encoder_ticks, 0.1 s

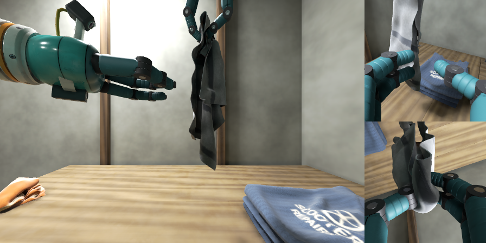R joints 129 49 -71 83 103 -98 -10, 479 -52 1312, 42 7 -91, 22 96 17, 0, tips 0 -5 141, 12 9 145, -12 8 145. L joints 89 84 -82 139 -35 -14 -140, 406 34 1174, 46 -88 -8, -89 -46 0, 23, tips 0 19 144, 12 -21 145, -12 -20 145. Torso joints 485. Base. Head 0 0. Camera 198 0 1115, 100 0 0, 0 -100 0
3514,2606,1245,2990,3220,938,1938,0,0,-5,141,12,9,145,-12,8,145,3061,3007,1113,3633,1648,1884,456,23,0,19,144,12,-21,145,-12,-20,145,485,0,0,2048,2047,2049

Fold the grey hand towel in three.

3512,2607,1244,2990,3219,940,1937,0,0,16,128,12,-12,134,-12,-10,135,3218,2923,975,3651,1818,1722,347,23,0,20,146,12,-22,146,-12,-20,146,485,0,0,2048,2046,2050
